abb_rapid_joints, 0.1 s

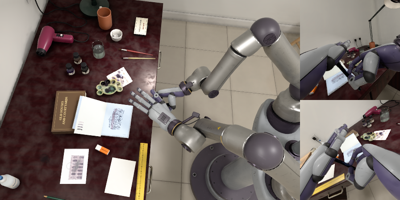R joints -16 46 118 -14 -33 68, 592 12 116, 15 88 -45, 93 -28 -23, 0, tips 17 41 114, 24 59 116, 6 32 79, -11 28 70. L joints -18 46 115 -10 -42 9, 614 -15 133, 34 -52 -78, -85 18 -49, 33, tips 61 -114 82, 33 -158 105, 6 -170 111, -22 -161 106. Camera 587 462 1121, 5 -45 -89, -97 -23 7
T_ROB_R: MoveAbsJ [-15.6,46.0,117.5,-14.0,-33.1,68.4], vmax, fine, tool0;
T_ROB_R: g_MoveTo 0.0;
T_ROB_R: Set_thumb [17.4,40.5,114.0];
T_ROB_R: Set_index [23.8,59.5,115.6];
T_ROB_R: Set_middle [5.5,31.7,78.5];
T_ROB_R: Set_ring [-11.0,27.9,70.2];
T_ROB_L: MoveAbsJ [-18.2,46.0,115.2,-10.3,-41.9,8.9], vmax, fine, tool0;
T_ROB_L: g_MoveTo 33.5;
T_ROB_L: Set_thumb [60.7,-114.1,81.6];
T_ROB_L: Set_index [33.4,-158.0,105.4];
T_ROB_L: Set_middle [5.5,-170.0,111.1];
T_ROB_L: Set_ring [-22.3,-160.6,106.0];

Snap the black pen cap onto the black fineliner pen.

T_ROB_R: MoveAbsJ [-15.6,46.0,117.6,-14.1,-33.1,68.5], vmax, fine, tool0;
T_ROB_R: Set_thumb [19.2,55.4,100.1];
T_ROB_R: Set_index [22.7,49.7,110.7];
T_ROB_R: Set_middle [5.5,31.6,79.2];
T_ROB_R: Set_ring [-11.0,27.9,70.8];
T_ROB_L: MoveAbsJ [-18.3,47.4,115.1,-10.0,-43.2,8.5], vmax, fine, tool0;
T_ROB_L: g_MoveTo 34.0;
T_ROB_L: Set_thumb [60.8,-114.0,81.6];
T_ROB_L: Set_index [33.5,-158.0,105.3];
T_ROB_L: Set_ring [-22.6,-160.4,106.2];
